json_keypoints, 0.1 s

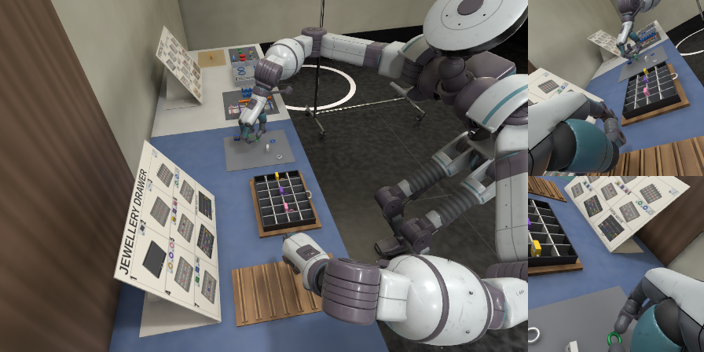R 764 -221 49, 0 1 -100, 88 48 0, 5, tips 24 38 133, 27 73 136, 9 55 84. L 815 373 92, 5 -20 -98, -25 95 -20, 0, tips 45 -96 117, 40 -136 150, 7 -50 80. Base. Camera 966 719 742, -17 -71 -68, -96 28 -5
{"right": {"points": [764.7, -222.2, 169.3, 753.3, -227.2, 49.3, 775.4, -215.1, 49.3], "thumb": [24.2, 38.3, 133.3], "index": [26.8, 73.1, 135.6], "middle": [9.0, 54.6, 83.7]}, "left": {"points": [808.9, 396.5, 209.7, 812.4, 382.3, 90.2, 817.4, 363.4, 94.2], "thumb": [44.6, -96.1, 116.6], "index": [40.3, -136.5, 150.0], "middle": [7.3, -49.7, 80.0]}, "base": [0.0, 0.0, 0.000]}

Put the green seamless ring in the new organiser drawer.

{"right": {"points": [749.9, -167.5, 171.2, 740.0, -169.1, 51.2, 758.6, -161.7, 51.2], "thumb": [25.0, 41.9, 132.0], "index": [27.3, 69.2, 133.7], "middle": [9.0, 55.0, 83.4]}, "left": {"points": [809.4, 396.5, 209.4, 812.8, 382.4, 89.8, 817.9, 363.4, 93.9], "thumb": [44.6, -96.0, 116.6], "index": [39.8, -135.6, 150.1], "middle": [7.2, -49.7, 80.6]}}
